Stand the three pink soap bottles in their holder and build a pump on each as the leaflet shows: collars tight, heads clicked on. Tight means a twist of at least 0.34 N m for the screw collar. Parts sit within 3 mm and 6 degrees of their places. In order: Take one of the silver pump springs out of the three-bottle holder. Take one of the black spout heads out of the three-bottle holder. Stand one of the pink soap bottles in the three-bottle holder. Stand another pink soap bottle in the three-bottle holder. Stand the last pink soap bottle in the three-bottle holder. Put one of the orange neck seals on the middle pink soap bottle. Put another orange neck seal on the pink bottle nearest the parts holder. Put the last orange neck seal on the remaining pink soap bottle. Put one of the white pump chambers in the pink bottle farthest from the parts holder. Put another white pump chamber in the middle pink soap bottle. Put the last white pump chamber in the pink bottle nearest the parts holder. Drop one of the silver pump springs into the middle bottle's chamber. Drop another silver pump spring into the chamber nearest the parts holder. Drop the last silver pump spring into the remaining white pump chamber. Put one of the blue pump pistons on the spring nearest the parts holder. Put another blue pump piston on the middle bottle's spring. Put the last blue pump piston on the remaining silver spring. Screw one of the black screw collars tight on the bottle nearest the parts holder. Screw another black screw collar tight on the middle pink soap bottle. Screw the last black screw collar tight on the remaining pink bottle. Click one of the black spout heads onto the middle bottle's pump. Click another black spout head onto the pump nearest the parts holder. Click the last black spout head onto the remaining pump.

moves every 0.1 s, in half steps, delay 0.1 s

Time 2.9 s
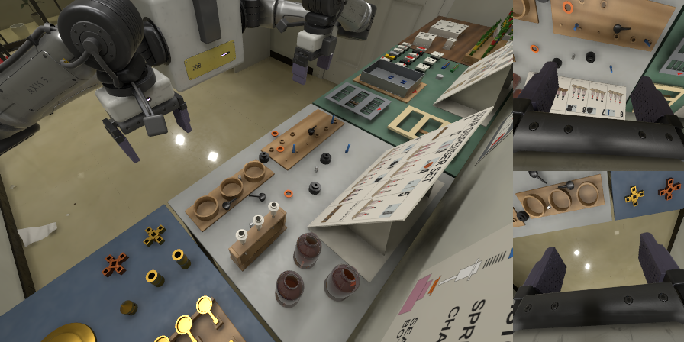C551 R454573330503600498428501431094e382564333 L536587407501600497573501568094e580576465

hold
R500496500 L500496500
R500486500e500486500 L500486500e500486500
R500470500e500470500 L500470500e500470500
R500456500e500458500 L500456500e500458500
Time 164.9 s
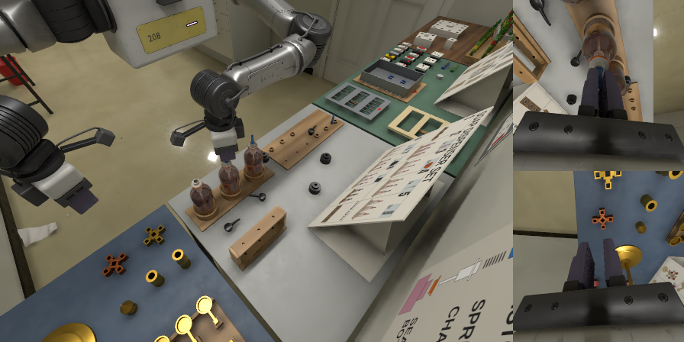C551 R414596309501600503585501448016e335545328 L478613353504600500478501597006e533568415

L500508500
L500500500
hold
hold
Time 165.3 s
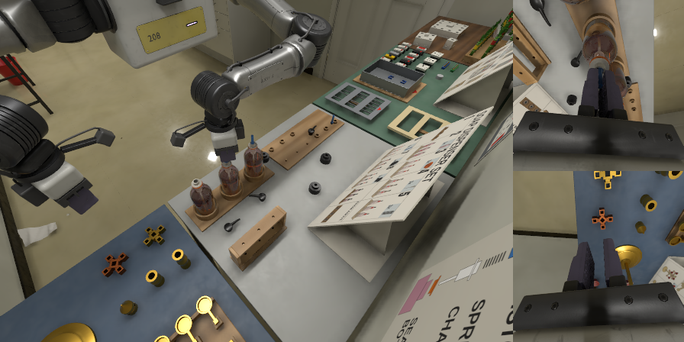C551 R414596309501600503585501448016e335545328 L478613353504600500478501597006e533568415

hold
hold
hold
L500500500500500500510
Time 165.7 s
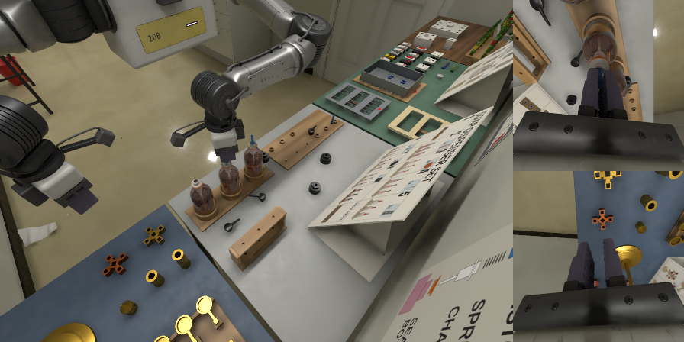C551 R414596309501600503585501448016e335545328 L478613353504600500478501597006e533568415

hold
hold
hold
hold
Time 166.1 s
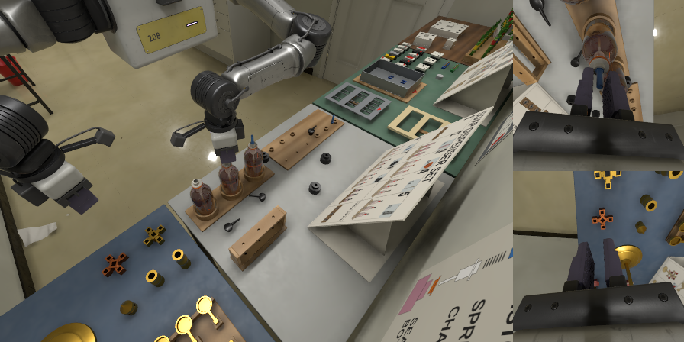C551 R414596309501600503585501448016e335545328 L478613353504600500478501597016e533568415

hold
L500474500
L504448502
L516430512
L532428528500500500507
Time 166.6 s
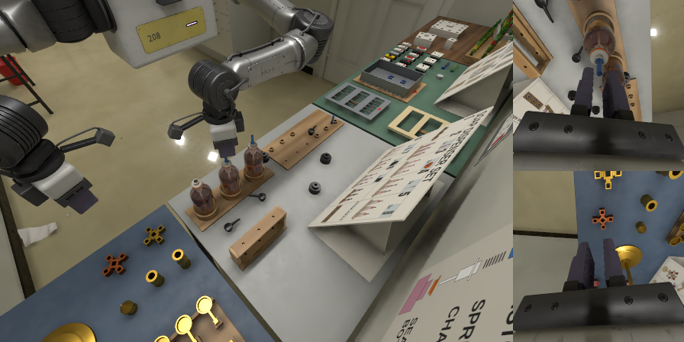C551 R414596309501600503585501448016e335545328 L479604354504600499478501597016e535564415

L556446548
L576470562e568486566
L584500569e570496578
L582524569
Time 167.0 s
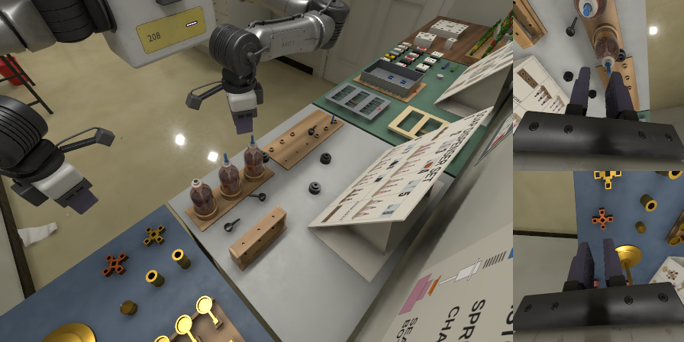C551 R414596309501600503585501448016e335545328 L493597366504600499478502597023e548560427

L580538569
L580540569
L582542569
L582540569
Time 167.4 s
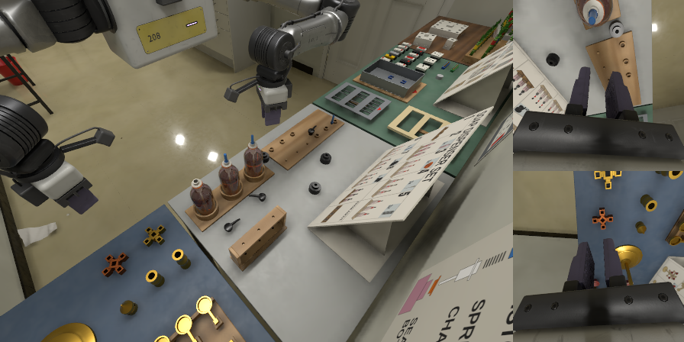C551 R414596309501600503585501448016e335545328 L510605380504600499478502597023e559565447

L580540567
L580540565e527502596
L580540565
L580540567
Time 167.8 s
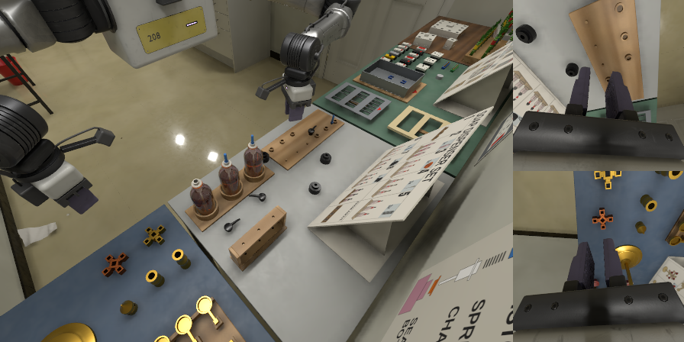C551 R414596309501600503585501448016e335544328 L530615396503600499478501597023e565566468

L580540569
L580538569
L580538567
L582540567e499490580
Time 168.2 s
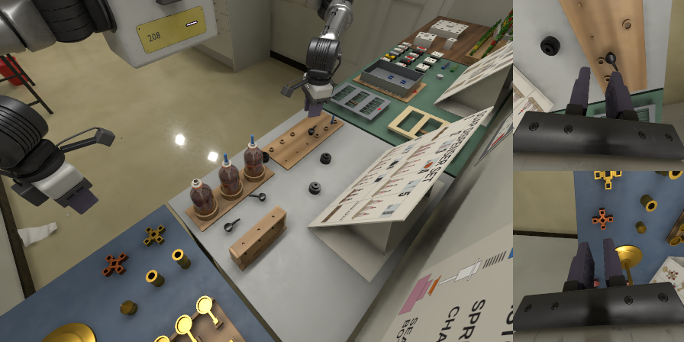C551 R414596309501600503585501448016e335544328 L547623411503600499478501597023e566566488

L582540567
L580540567
L580540565
L576540560
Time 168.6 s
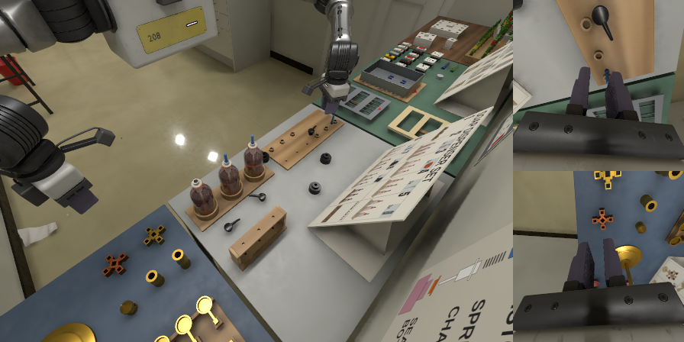C551 R414596309501600503585501448016e335545328 L564632425503600500478501597023e565565503

L552544542
L524546520
L506530504
L500510500
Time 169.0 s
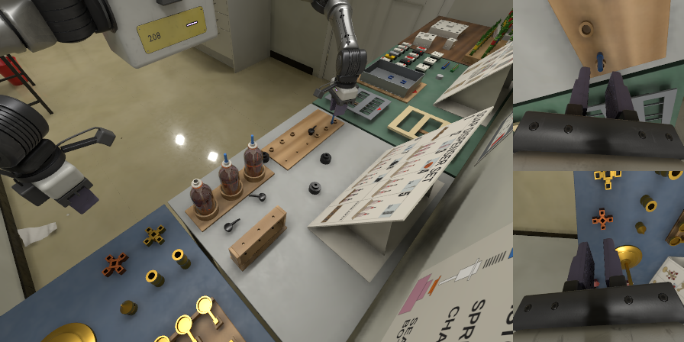C551 R414596309501600503585501448016e335545328 L569639429503600500478501597023e564567506

hold
hold
L498514500
L498528500
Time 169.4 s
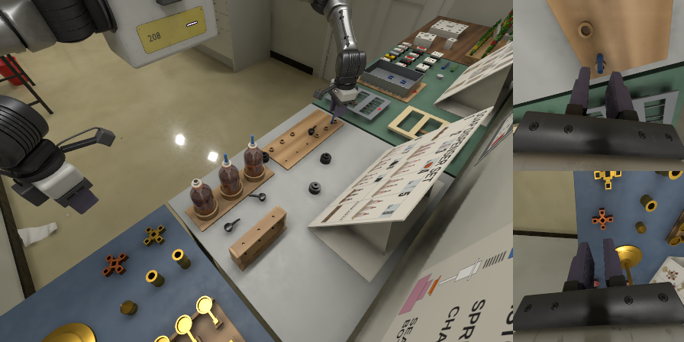C551 R414596309501600503585501448016e335545328 L569641429504600500478501597023e564567506

L500530502
L500522502
L500512500
hold
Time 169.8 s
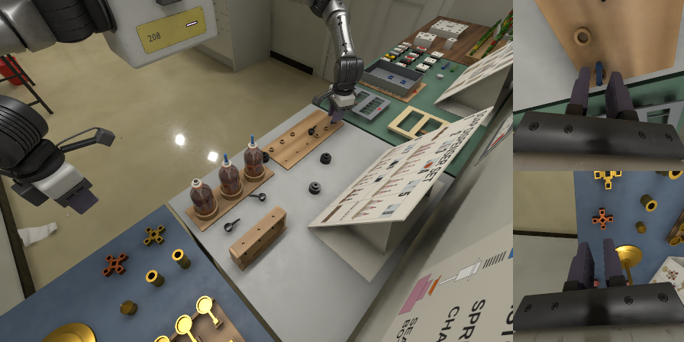C551 R414596309501600503585501448016e335545328 L569645429504600500478501597023e563569505

hold
L500500500498500502496
hold
L500500502500500500500
L500498500500500500496
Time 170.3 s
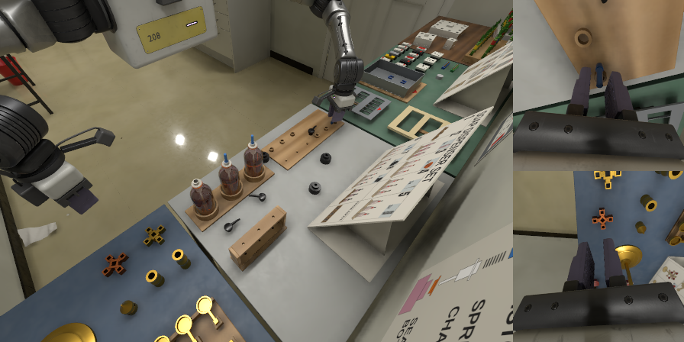C551 R414596309501600503585501448016e335545328 L569645429503600499478502597019e563569506

hold
L502500500500500500496
Le502496496
L500500500500500500497
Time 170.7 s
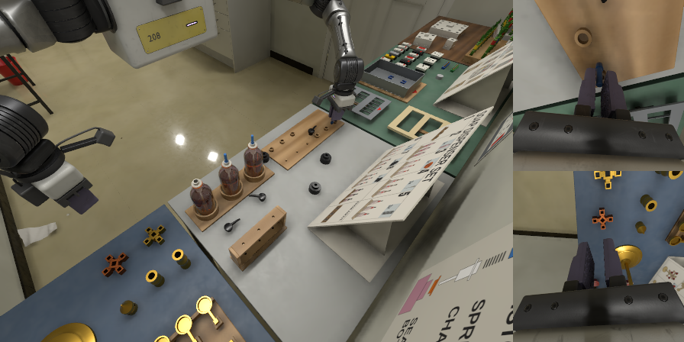C551 R414596309501600503585501448016e335545328 L569645429503600499478502597011e563569506

hold
L498500500500500500497
hold
hold
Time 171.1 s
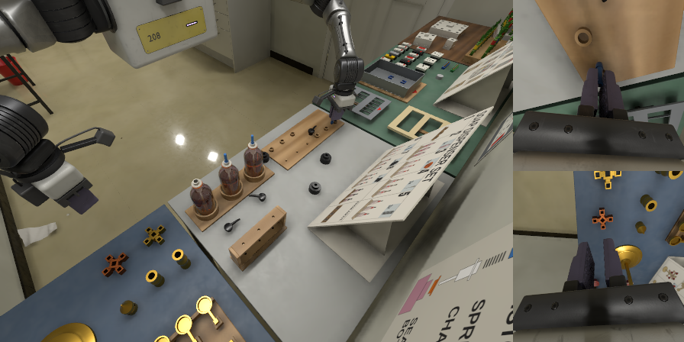C551 R414596309501600503585501448016e335545328 L569645429503600499478502597006e563568506

hold
hold
L500476500
L498450498
L484432484
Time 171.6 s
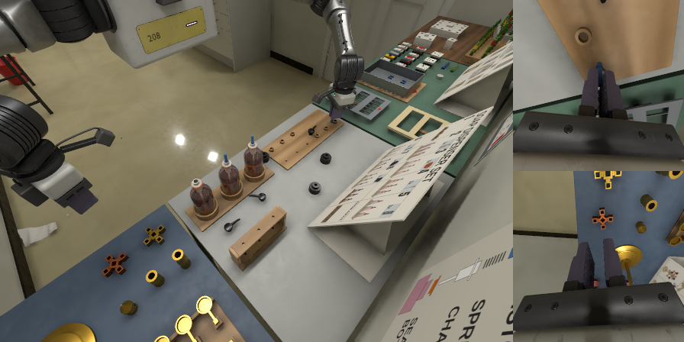C551 R414596309501600503585501448016e335545328 L568638429503600499478502597006e564567507

L462430468
L442436452
L432442442e512490450
L426446438
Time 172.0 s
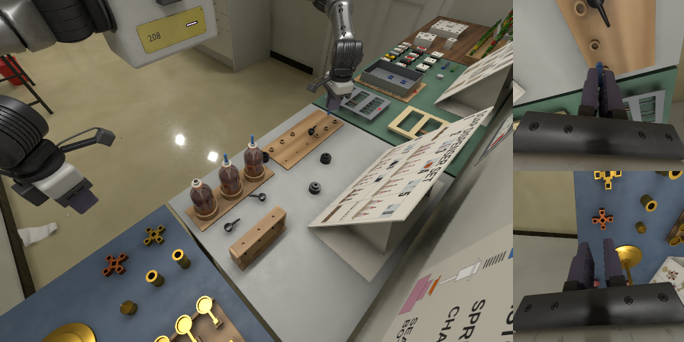C551 R414596309501600503585501448016e335545328 L556624418503600499478502597006e565564501

L424446438
L424446438
L426446436
L428446436
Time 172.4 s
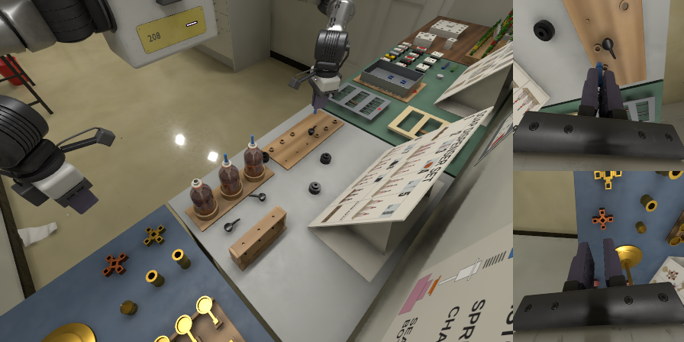C551 R414596309501600503585501448016e335545328 L542614407503600499478502597006e567564485

L428444438e499486412
L426446438e495480408
L426448438
L426450436
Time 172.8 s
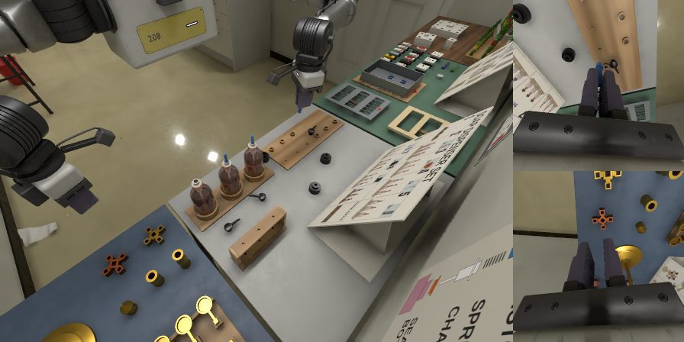C551 R414596309501600503585501448016e335545328 L526603393503600499478502597006e566561466

L424454436500500500500
L418466433
L416480431
L414492429500500500500
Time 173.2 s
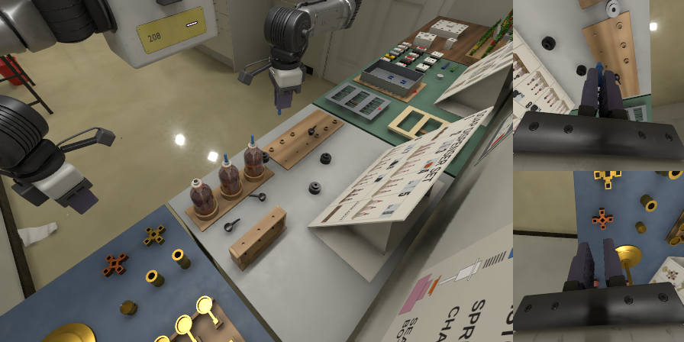C551 R414596309501600503585501448016e335545328 L509595379503600499477502597006e559559445

L416502429e447496406
L416508429
L418510427
L416512429
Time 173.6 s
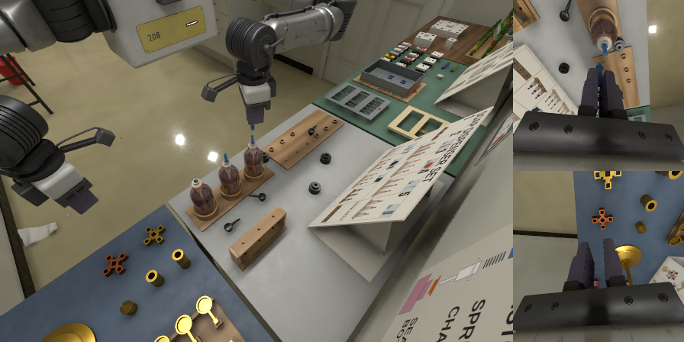C551 R414596309501600503585501448016e335544328 L491596364504600500477501597006e546559425

L416510429
L416510429
L414512427
L414512427e410494435
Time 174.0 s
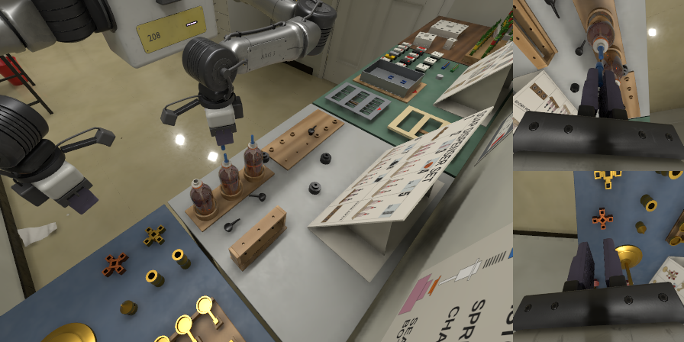C551 R414596309501600503585501448016e335544328 L471599346503600500477501597006e529560409

L418512431e412494445
L442520450e432498462
L466532470e458512482
L488528488e482514494
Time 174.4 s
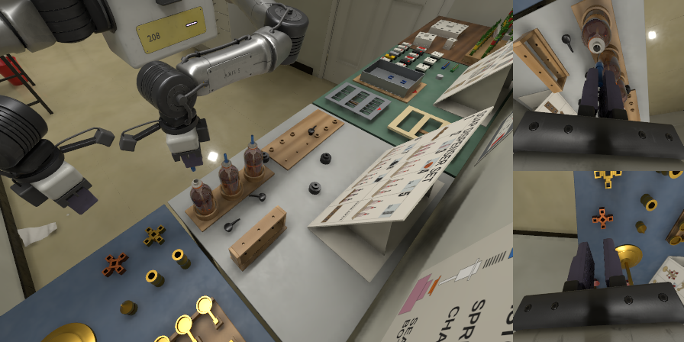C551 R414596309501600503585501448016e335545328 L460604337503600500477501597006e514560401

L498518498
L502512500
L502510500
L502510500
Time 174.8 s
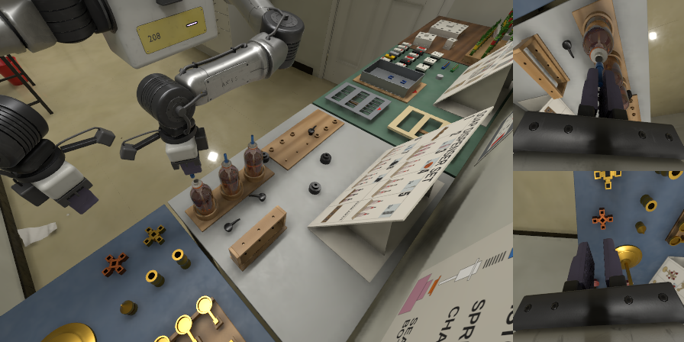C551 R414596309501600503586501448016e335545328 L460606337503600499477502597006e513561401

L502510500
L502508500
hold
hold
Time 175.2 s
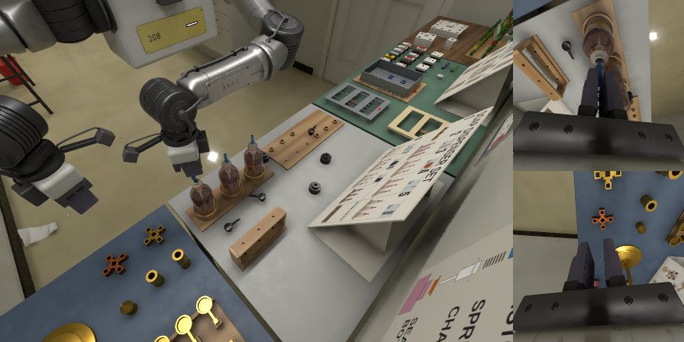C551 R414596309501600503585501448016e335545328 L460607337503600499477502597006e513562401

hold
L500502500
L500506500
L502510500
L502510500
L502508500
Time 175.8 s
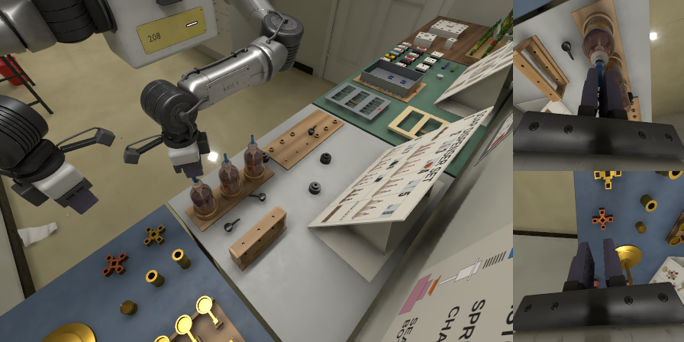C551 R414596309501600503585501448016e335545328 L460609337503600499477502597006e513563401

L500508500
L500510500
L500512500
L500512500
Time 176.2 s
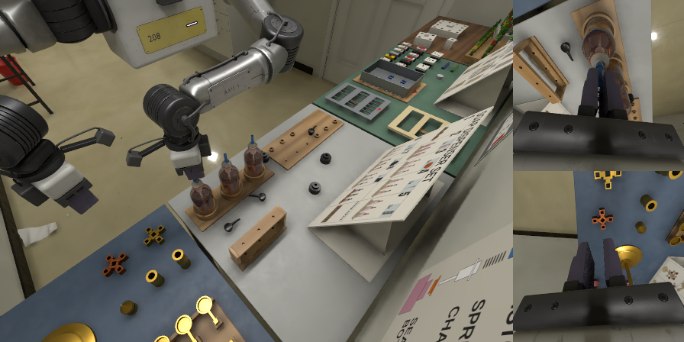C551 R414596309501600503585501448016e335545328 L460611337503600499477502597006e513564401

L500510500
L500510500
L500510500
L500508500
